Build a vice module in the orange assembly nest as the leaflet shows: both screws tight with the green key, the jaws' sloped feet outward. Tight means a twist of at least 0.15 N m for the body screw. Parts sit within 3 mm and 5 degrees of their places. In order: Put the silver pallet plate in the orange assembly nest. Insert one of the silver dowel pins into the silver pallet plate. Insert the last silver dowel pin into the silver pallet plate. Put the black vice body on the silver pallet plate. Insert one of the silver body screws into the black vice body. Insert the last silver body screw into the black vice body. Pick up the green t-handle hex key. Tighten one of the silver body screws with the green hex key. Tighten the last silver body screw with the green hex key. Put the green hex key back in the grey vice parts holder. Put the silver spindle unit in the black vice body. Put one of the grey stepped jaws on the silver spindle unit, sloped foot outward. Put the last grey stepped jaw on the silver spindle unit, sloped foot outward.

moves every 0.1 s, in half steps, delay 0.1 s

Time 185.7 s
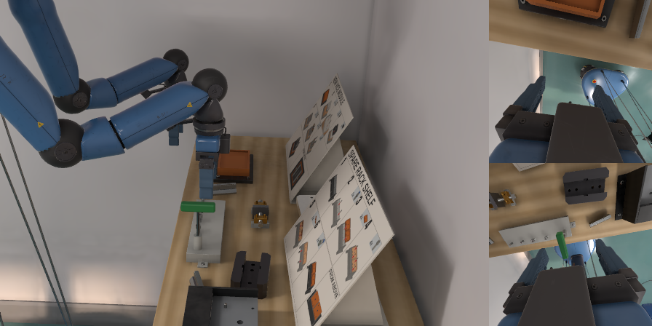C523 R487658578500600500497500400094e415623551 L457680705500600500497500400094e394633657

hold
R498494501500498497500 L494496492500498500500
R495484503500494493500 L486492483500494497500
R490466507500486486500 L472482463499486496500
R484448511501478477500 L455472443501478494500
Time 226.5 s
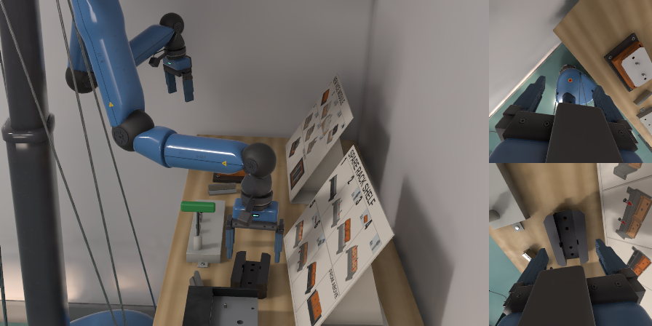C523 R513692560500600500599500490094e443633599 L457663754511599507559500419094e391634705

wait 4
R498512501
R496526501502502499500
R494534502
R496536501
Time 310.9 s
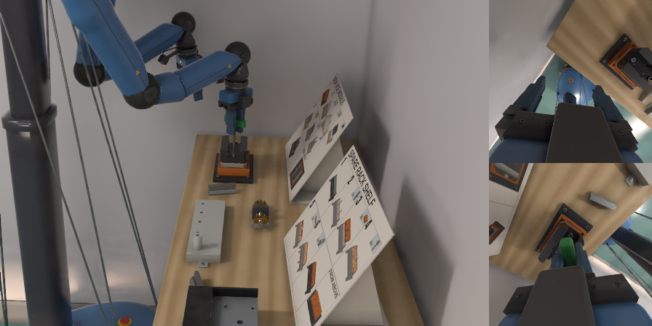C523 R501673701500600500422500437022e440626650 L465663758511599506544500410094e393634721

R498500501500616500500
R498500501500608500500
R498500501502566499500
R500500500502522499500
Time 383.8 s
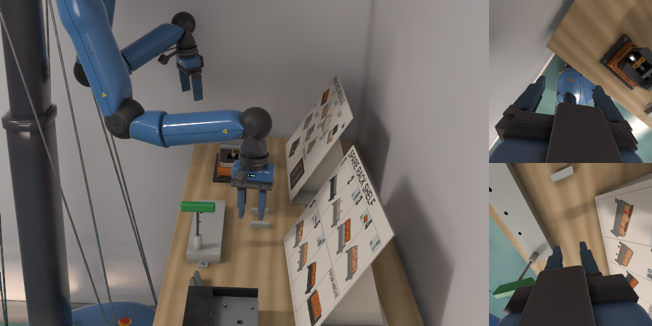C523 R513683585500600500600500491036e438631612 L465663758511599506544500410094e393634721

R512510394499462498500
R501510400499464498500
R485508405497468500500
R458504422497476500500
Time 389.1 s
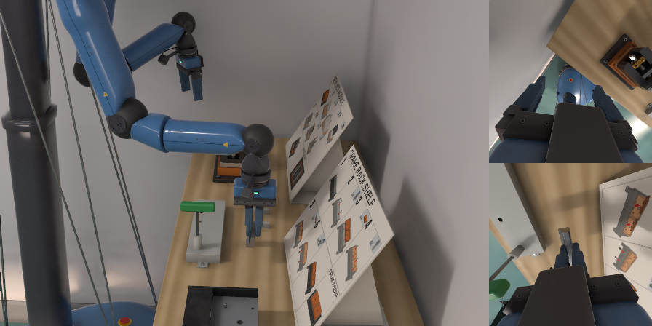C523 R513690587500600499600499492011e437631612 L465663758511599506544500410094e393634721

R490478605501534502500
R489478603502532499500
R487478604502532499500
R490478605501534502500
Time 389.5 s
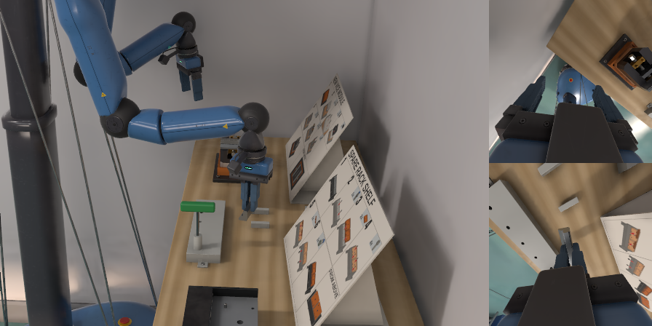C523 R511685610500600499594499467011e431633619 L466663758511599506544500410094e393634721

R490478605501534502500
R491478602503534500500
R489478603503534500500
R490478605500532500500
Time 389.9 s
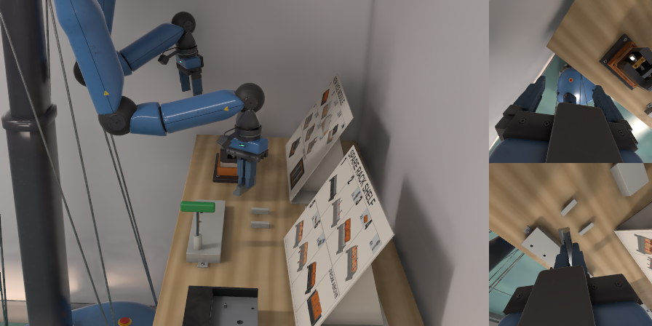C523 R509680635500600500581500441011e430634626 L466663758511599506544500410094e393634721

R490478605500532500500
R490476605502534499500
R490476605503534500500
R490478605501534502500
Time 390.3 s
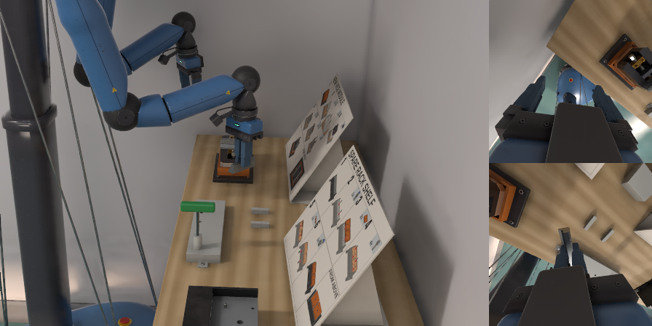C523 R506675658500600499564499423011e433632633 L465663758511599506544500410094e393634721

R492478603500534500500
R492476603502534499500
R492476603503534500500
R490476605501532502500
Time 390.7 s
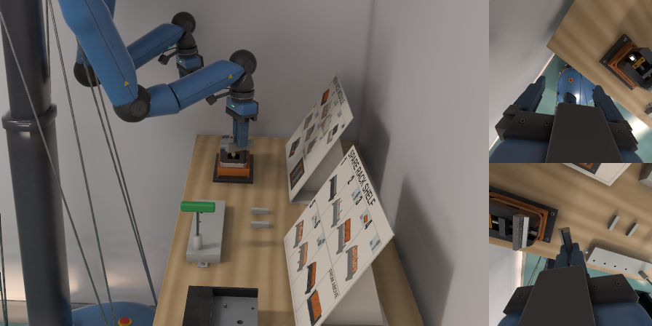C523 R505671678500600499544499410011e437630640 L466663758511599506544500410094e393634721

R489476603500532500500
R490478605502534499500
R491482602502534499500
R492494596502532499500
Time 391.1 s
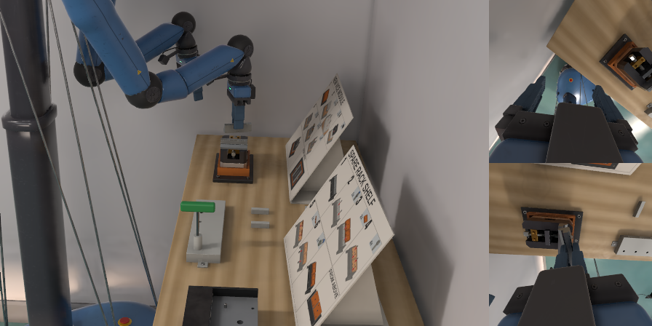C523 R503667701500600499520499402011e442624652 L465663758511599506544500410094e393634721

R492510586502528499500
R495532562501520502500
R498546538501512502500
R500544517502506499500
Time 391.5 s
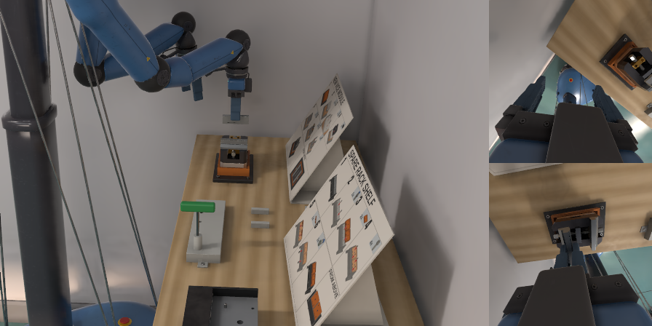C523 R501670720500600499500499400011e446617663 L465663758511599506544500410094e393634721

R499532506
R499516498
R499506498
hold
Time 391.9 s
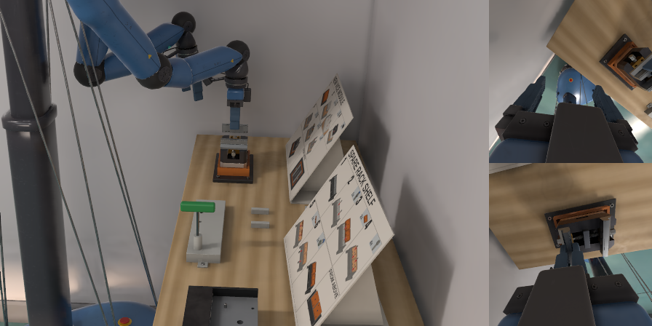C523 R501677722500600499497499400011e446617664 L466663758511599506544500410094e393634721

hold
hold
hold
hold
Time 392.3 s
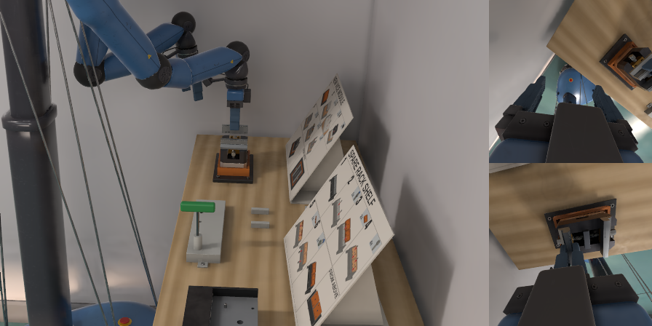C523 R501677722500600500497500400011e446617664 L466663758511599506544500410094e393634721

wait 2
R502500499
R500504497
R500506497
R499508498
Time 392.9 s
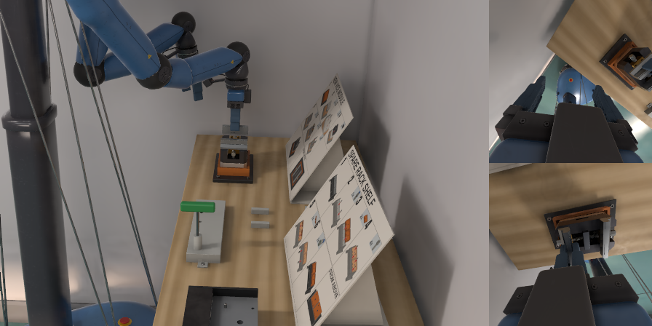C523 R501678722500600500497500400011e446617664 L465663758511599506544500410094e393634721

R500508500
R500508500
R500508500
R500510500
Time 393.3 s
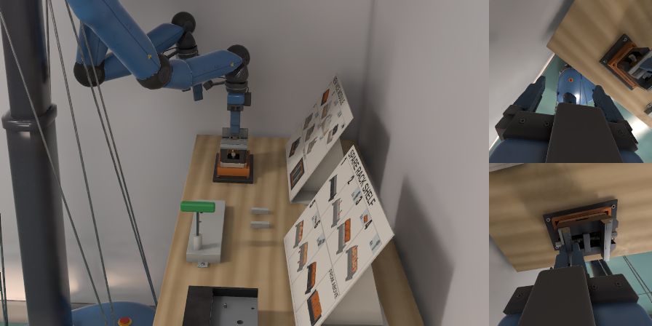C523 R501680722500600500497500400011e446617664 L465663758511599506544500410094e393634721

R499510498500502500500
R500504500
R500502500
hold
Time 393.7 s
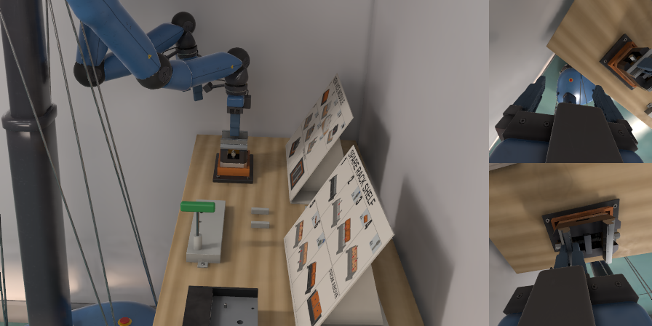C523 R501682722500600500496500400011e446616664 L465663758511599506544500410094e393634721

hold
R500498500
hold
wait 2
R500500500500500500517
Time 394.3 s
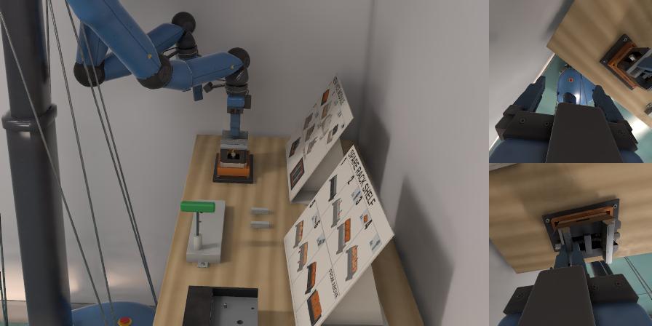C523 R501682722500600500496500400011e446616664 L465663758511599506544500410094e393634721

hold
hold
hold
hold
hold
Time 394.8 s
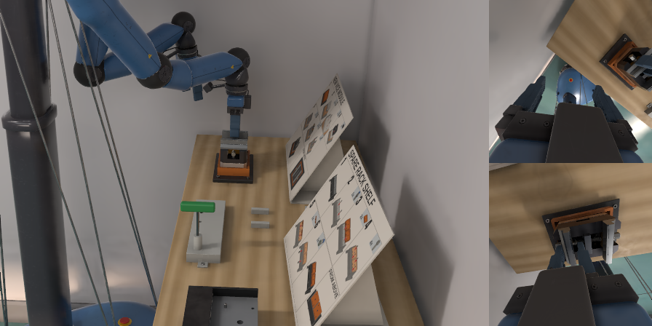C523 R501682722500600500496500400028e447616664 L465663758511599506544500410094e393634721

hold
hold
R500482500
R498466497500500500540
R487458482500500500540
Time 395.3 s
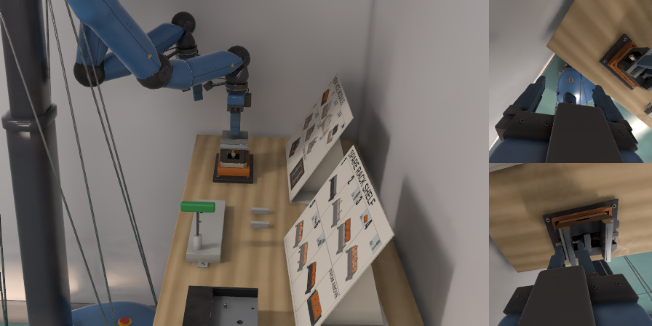C523 R501678722500600500496500400028e446617664 L465663758511599506544500410094e393634721

R473458465500500500540
R454468444500500500540
R437480424500500500532
R432492413
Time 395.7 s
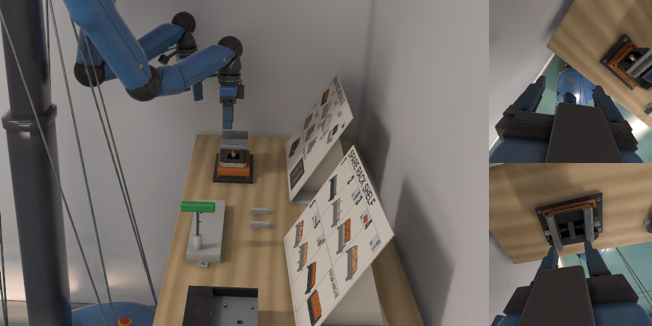C523 R494672713500600500496500400060e440623657 L466663758511599506544500410094e393634721

R431500412
R430502414
R432502416
R439502423
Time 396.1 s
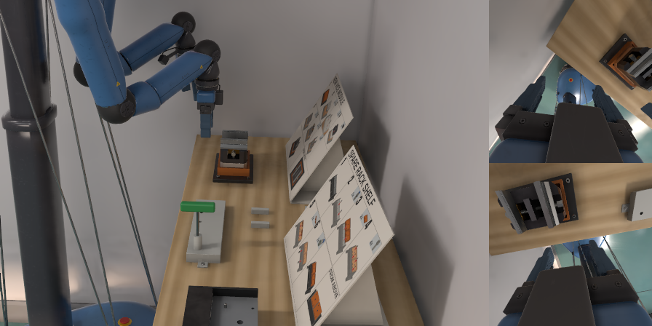C523 R478671694501600501497501400070e426633641 L465663758511599506544500410094e393634721

R447502435
R460502450
R474502467
R487500485
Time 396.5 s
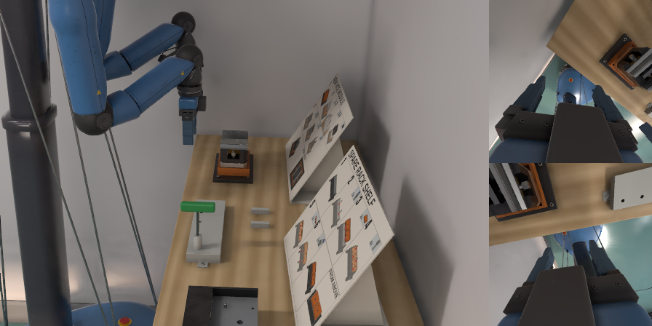C523 R468671681500600500497501400070e414636629 L465663758511599506544500410094e393634721

R495500493
R499500498
hold
hold
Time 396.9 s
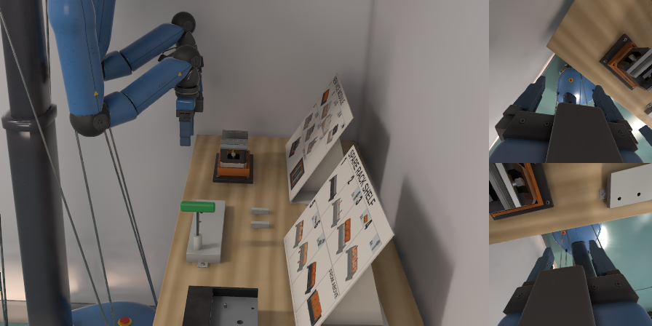C523 R467671680500600500496500400070e412636627 L466663758511599506544500410094e393634721

hold
hold
hold
hold
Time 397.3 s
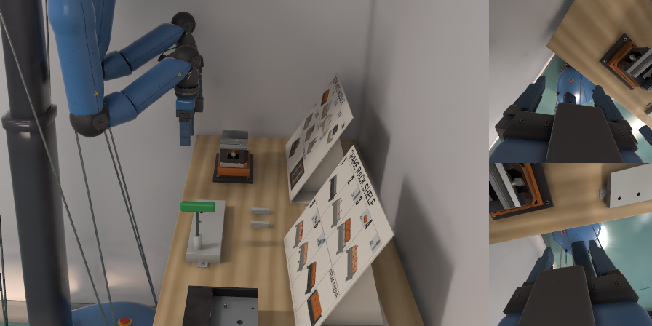C523 R467671680500600500496500400070e412636627 L465663758511599506544500410094e393634721

hold
hold
hold
hold
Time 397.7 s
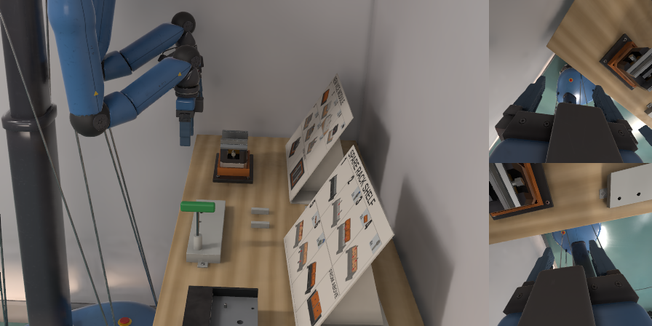C523 R467671680500600500496500400070e412636627 L465663758511599506544500410094e393634721

done
